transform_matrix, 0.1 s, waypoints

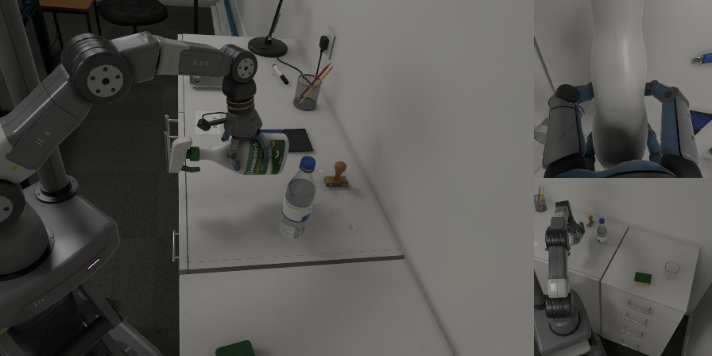R 224 467 125, 18 5 -98, -14 99 2, 70, tips 0 -42 123, 36 0 123, 0 41 123, -48 0 123. Camera 635 -148 723, -37 65 -66, 81 58 12
matrix: -0.973 -0.141 0.181 0.224 -0.135 0.990 0.048 0.467 -0.186 0.022 -0.982 0.125; gripper: 0.070; thumb: 0.000 -0.042 0.123; index: 0.036 0.000 0.123; middle: 0.000 0.041 0.123; ring: -0.048 0.000 0.123

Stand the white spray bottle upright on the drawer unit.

matrix: -0.919 -0.319 0.232 0.236 -0.356 0.923 -0.143 0.414 -0.168 -0.214 -0.962 0.128; gripper: 0.055; thumb: 0.000 -0.011 0.111; index: -0.008 -0.003 0.099; middle: 0.003 -0.002 0.103; ring: -0.002 -0.004 0.107
